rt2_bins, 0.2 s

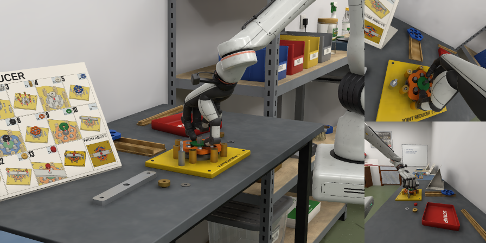R 490 131 49, 0 0 -100, 70 -72 0, 31, tips 22 30 158, 23 103 159, 9 62 105, -14 57 94, -30 56 84. Base. Camera 159 1693 501, 23 -94 -24, -97 -24 0

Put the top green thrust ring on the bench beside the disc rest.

0 128 128 128 128 128 128 197 128 128 128 128 128 128 128 128 128 128 128 128 128 128 128 128 128 128
